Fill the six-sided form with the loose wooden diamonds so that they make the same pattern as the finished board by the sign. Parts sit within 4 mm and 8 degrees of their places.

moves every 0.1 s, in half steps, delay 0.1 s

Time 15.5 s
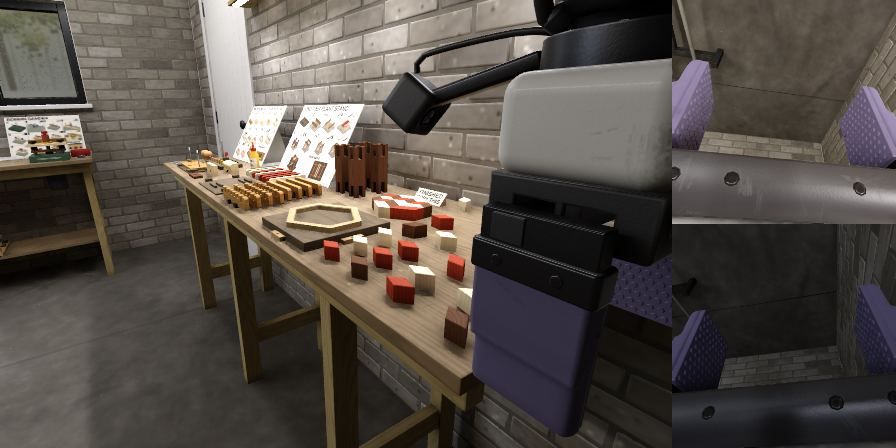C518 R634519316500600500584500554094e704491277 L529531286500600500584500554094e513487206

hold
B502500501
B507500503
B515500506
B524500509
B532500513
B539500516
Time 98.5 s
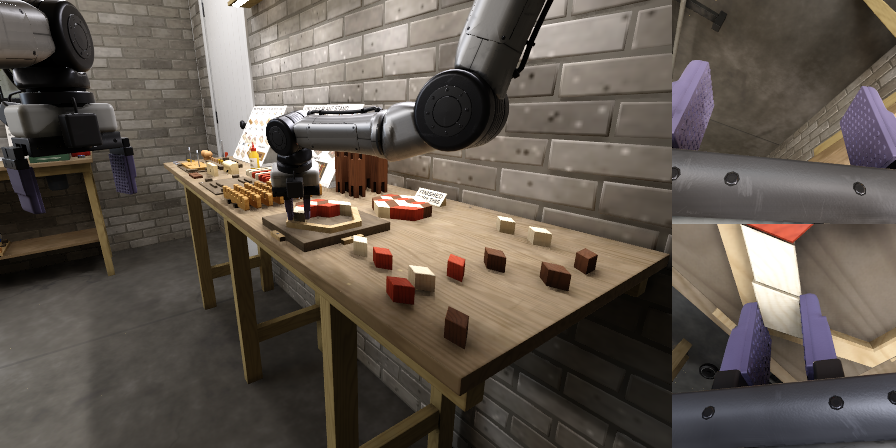C518 R479562443499597525600500505025e543508382 L422531363500600500556500583094e438486283

hold
hold
hold
R502500499
R502492499
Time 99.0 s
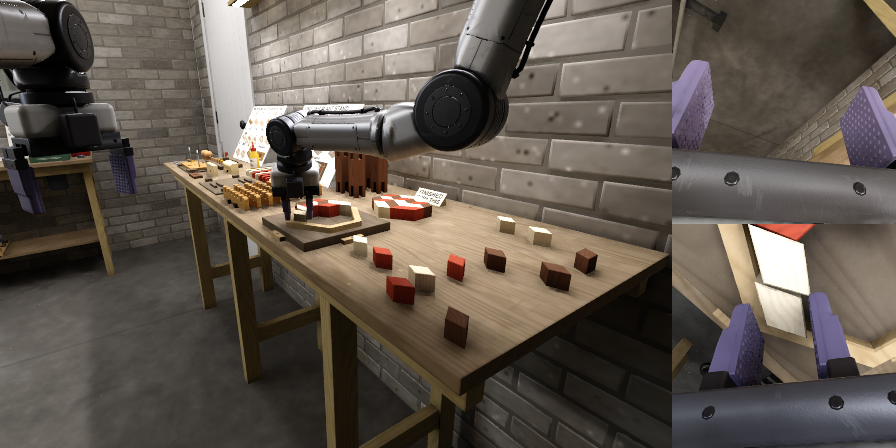C518 R479562444499597525600500505036e543508382 L422531363500600500556500583094e438487283

R501476497
R502464495500498500500
R512468479498494501500
R526480458497490499500
R542492432495486498500
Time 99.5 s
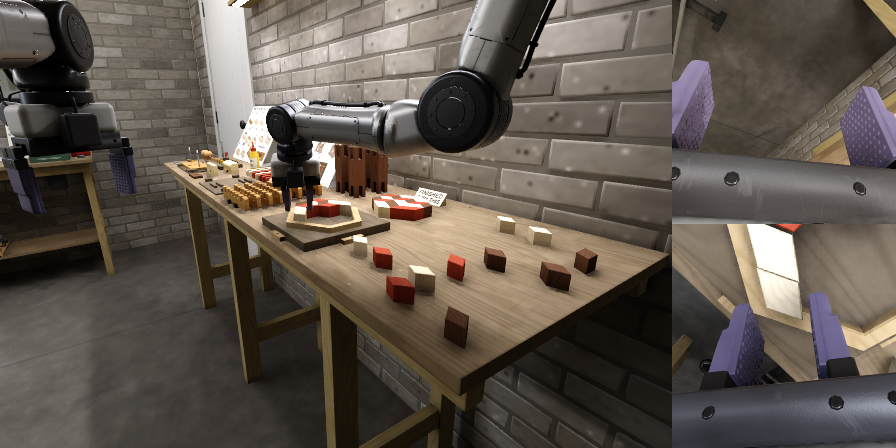C518 R480555441498597524600500508036e547510378 L421531363500600500556500583094e438486283

R551498414493484499500
R557502404491484500500e575516440
R561502402492484497500
R562502404492484497500
R561502402492484497500
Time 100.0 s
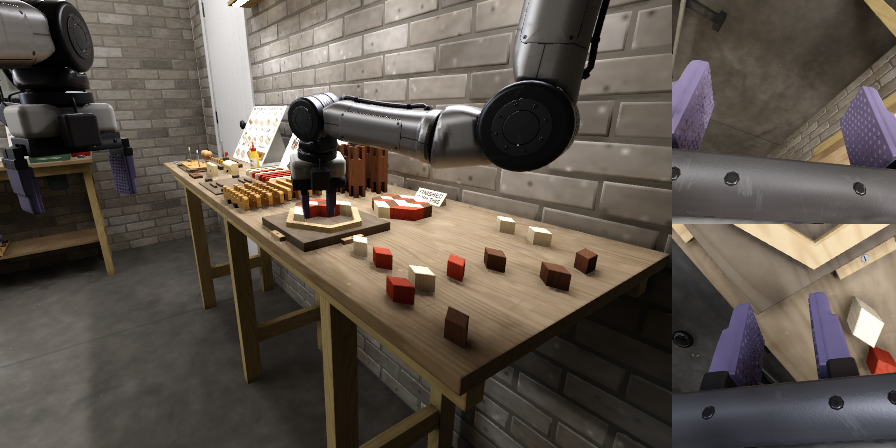C518 R494555418496598518598500521036e565513362 L422531363500600500556500583094e438487283

R560502401492484497500
R561500402492484497500
R559500403492484497500
R559502403491484496500
R559504403491484496500
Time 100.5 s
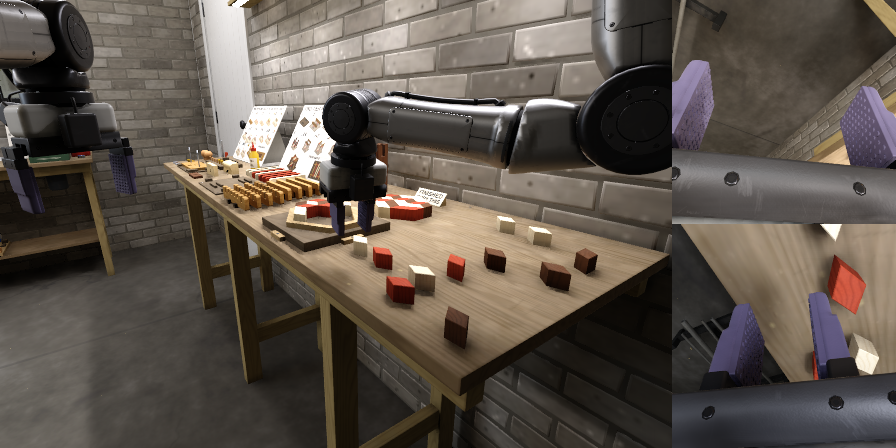C518 R509555393496599510594500535036e583510346 L422531363500600500556500583094e438487283

R559506403491484496500
R561510402492484497500e572466457
R559516403492484497500
R561520402493484495500
R559522403493484495500
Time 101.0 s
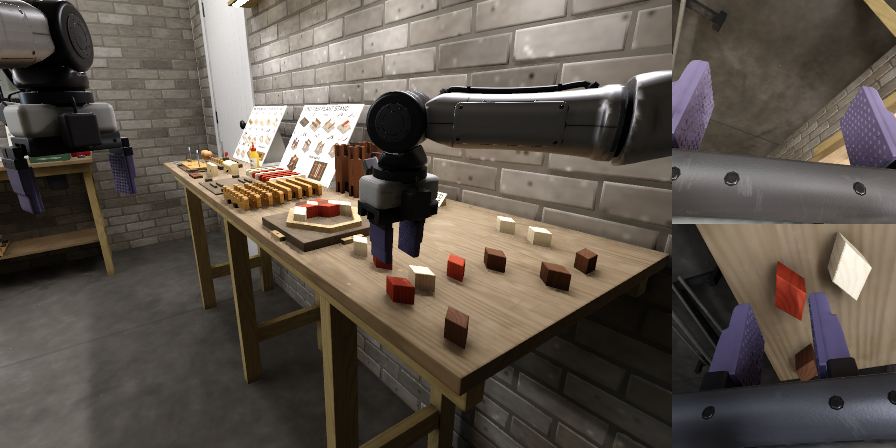C518 R523557368498600503588500548036e600501334 L422531363500600500556500583094e438487283

R555520410495484498500
R550518421497484499500
R535512445500488500500
R518506469500492500500
R506502490
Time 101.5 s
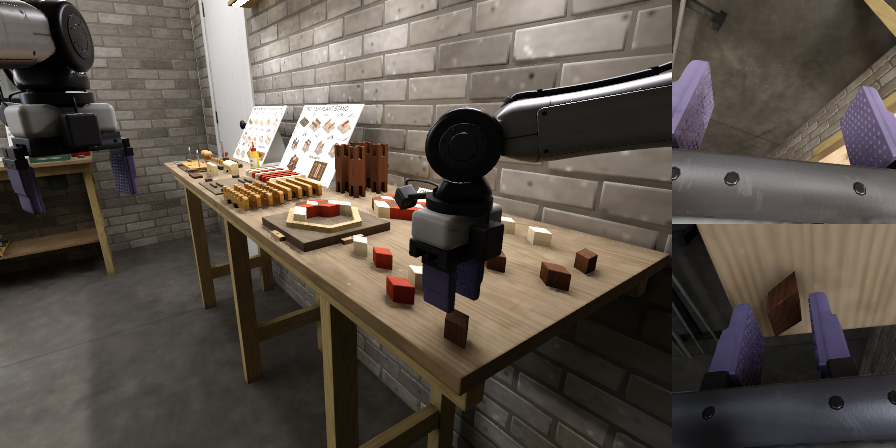C518 R535561348500600500581500559036e611493327 L422531363500600500556500583094e438487283

R501502497
hold
R500500500
R500500500
R500508500
R500516500
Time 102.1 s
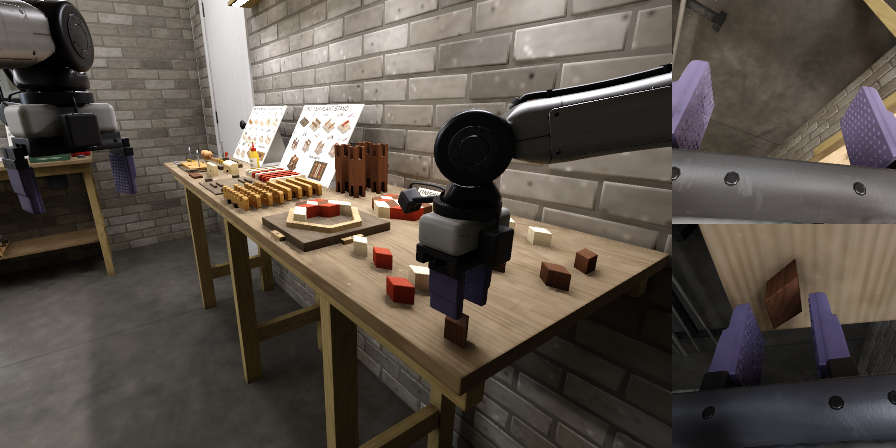C518 R535562347500600500580500560036e611493327 L422531363500600500556500583094e438487283

R500520500
R498518501
R498514501
R500510500
hold
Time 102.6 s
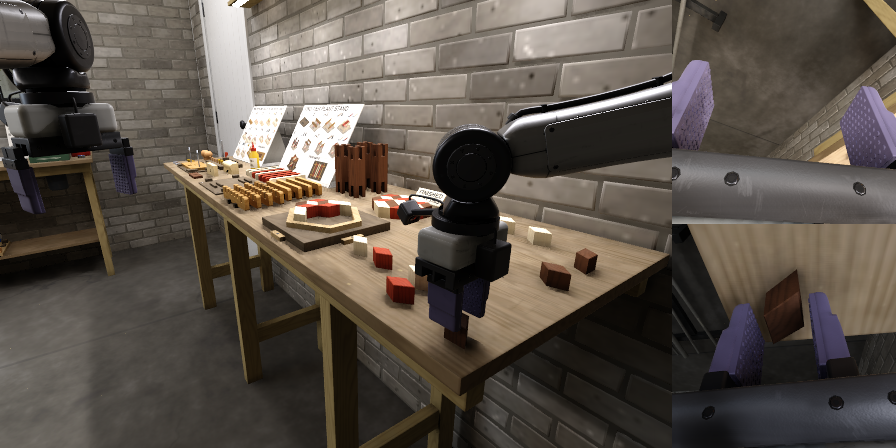C518 R535566347500600500580500560036e610494328 L422531363500600500556500583094e438487283

hold
hold
R500500500500500500464
hold
hold
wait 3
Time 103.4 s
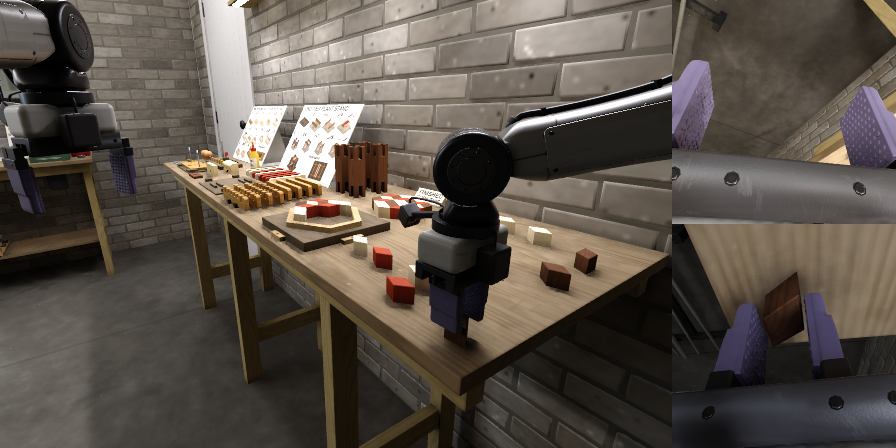C518 R535566347500600500580500560025e610494328 L422531363500600500556500583094e438487283

hold
hold
R500494500
R499484503
R494462514500504500500
R483438533500508500500
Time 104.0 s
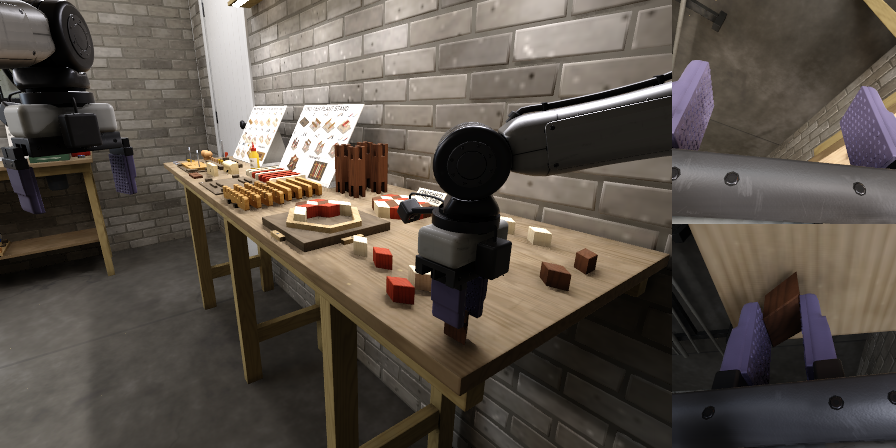C518 R535563348500600500581500559025e611493328 L422531363500600500556500583094e438487283

R469434558500512500500e477520512
R457450584500516500500
R450472601500516500500
R446488606500516500500
R446498607502516499500
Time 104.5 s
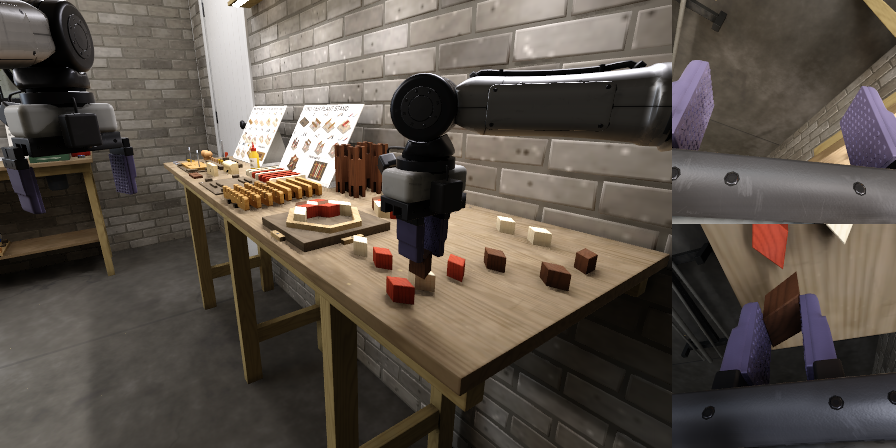C518 R525552369500600500588500548025e599502335 L422531363500600500556500583094e438487283

R448500606502516499500
R448500606500516500500
R448498606500516500500
R446498607500516500500
R446500607500516500500
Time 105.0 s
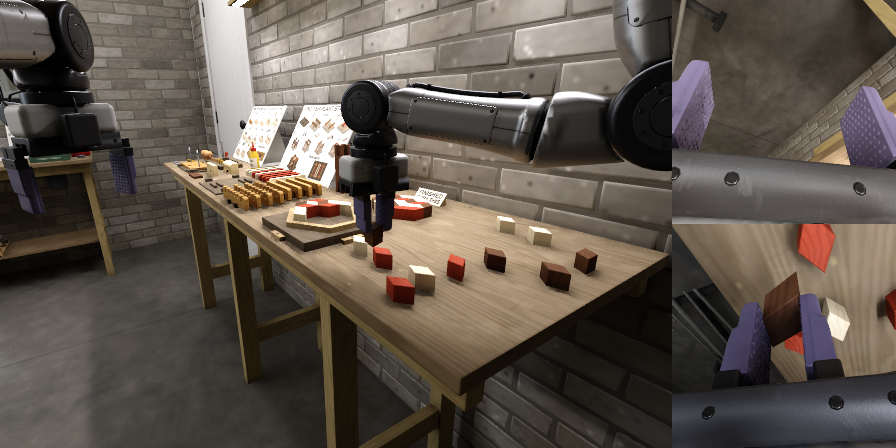C518 R512552397500600500594500535025e579511351 L422531363500600500556500583094e438487283

R446500607500516500500
R448500606502516499500
R448498606503516501500
R447500605501516502500
R446500607500516500500
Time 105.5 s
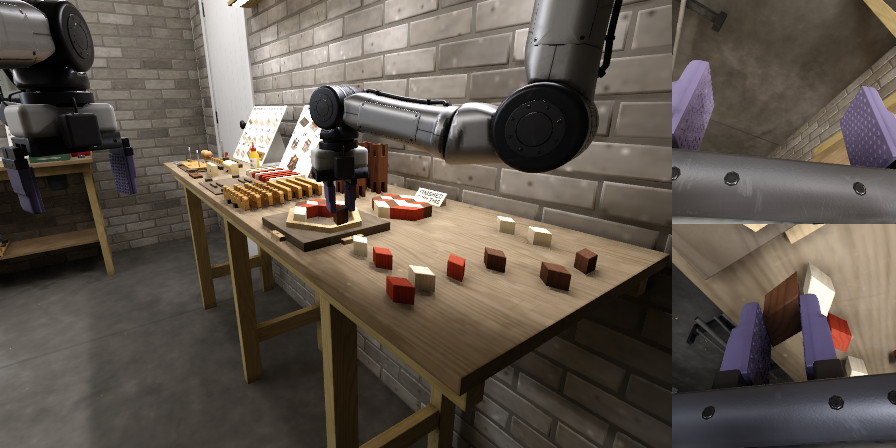C518 R499552425500600500598500521025e560513371 L422531363500600500556500583094e438487283

R446500607500516500500
R451500603503516501500
R454502595503516501500
R465502573500512500500
R476500546500510500500
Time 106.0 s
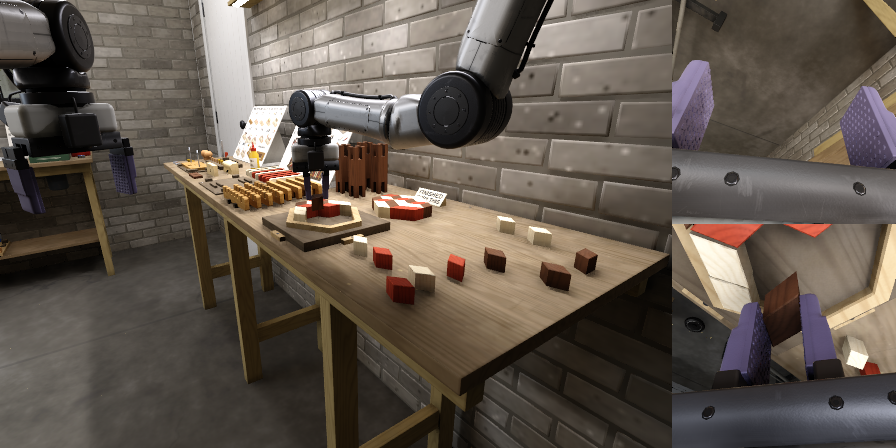C518 R487553450500600499600500508025e543506391 L422531363500600500556500583094e438487283

R490500521
hold
hold
hold
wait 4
R500508500
